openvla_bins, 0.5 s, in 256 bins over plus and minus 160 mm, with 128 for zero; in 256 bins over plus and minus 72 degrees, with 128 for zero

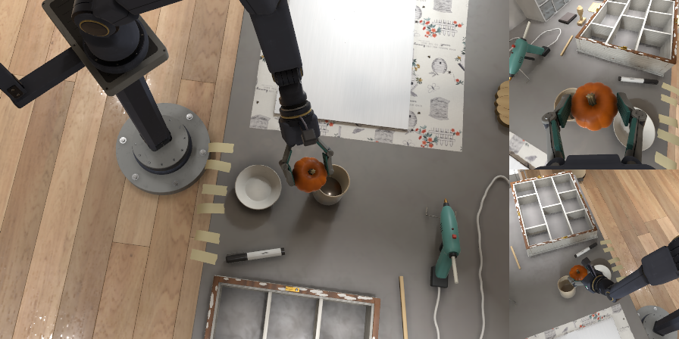R 116 11 1143, 23 88 40, -96 29 -7, 73. Camera 1255, 0 -27 -96

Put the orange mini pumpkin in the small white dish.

59 138 172 132 126 124 167
